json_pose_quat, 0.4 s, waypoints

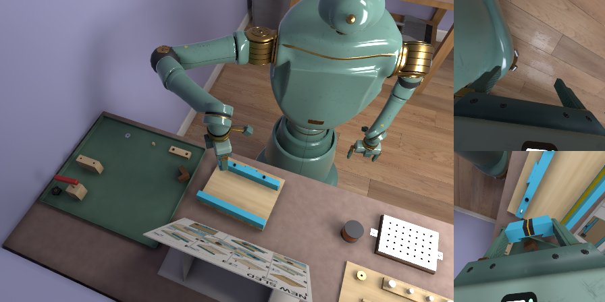R 431 -318 952, 0 -1 -100, 92 40 0, 83. L 21 302 416, 0 0 -100, 0 100 0, 110. Base. Camera 975 -176 1871, -52 -12 -85, -17 99 -3
{"right": {"position": [0.431, -0.318, 0.952], "rotation": [0.002, 0.547, 0.837, -0.002], "gripper": 0.083}, "left": {"position": [0.021, 0.302, 0.416], "rotation": [0.001, 0.000, -1.000, 0.000], "gripper": 0.110}, "base": [0.000, 0.000, 0.000]}

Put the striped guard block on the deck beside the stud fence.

{"right": {"position": [0.413, -0.242, 0.938], "rotation": [0.002, 0.273, 0.962, 0.000], "gripper": 0.073}}
